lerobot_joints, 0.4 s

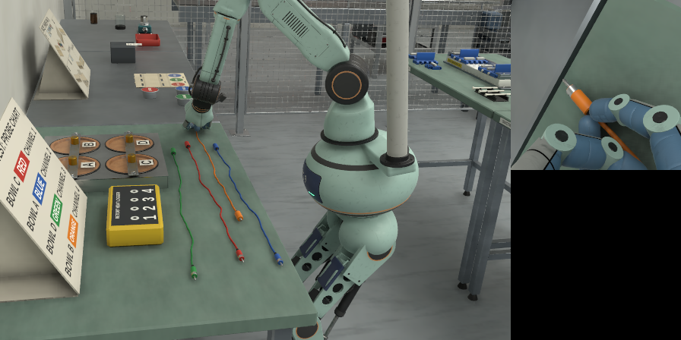R joints 24 34 123 -100 38 -19, 346 -344 14, 2 -72 -70, -1 70 -72, 13, tips 0 28 101, 8 -1 142, -8 -2 142. Torso joints 266. Base. Camera 641 1574 689, -24 -89 -39, -97 24 5
{"j1.pos": 23.7, "j2.pos": 34.1, "j3.pos": 123.2, "j4.pos": -99.7, "j5.pos": 38.0, "j6.pos": -19.1, "grip.pos": 9, "thumb_x.pos": 0.0, "thumb_y.pos": 27.9, "thumb_z.pos": 101.5, "index_x.pos": 7.8, "index_y.pos": -1.3, "index_z.pos": 141.6, "middle_x.pos": -7.6, "middle_y.pos": -1.8, "middle_z.pos": 141.5, "t1.pos": 265.5, "forward.pos": 0.0, "left.pos": 0.0, "turn_left.pos": 0.0}

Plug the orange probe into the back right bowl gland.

{"j1.pos": 24.8, "j2.pos": 25.5, "j3.pos": 123.1, "j4.pos": -83.5, "j5.pos": 32.1, "j6.pos": -35.2, "grip.pos": 12, "thumb_x.pos": 0.0, "thumb_y.pos": 27.9, "thumb_z.pos": 101.4, "index_x.pos": -9.3, "index_y.pos": -3.1, "index_z.pos": 131.5, "middle_x.pos": 10.2, "middle_y.pos": -3.5, "middle_z.pos": 131.4, "t1.pos": 265.6, "forward.pos": -0.1, "left.pos": 0.2, "turn_left.pos": 0.0}
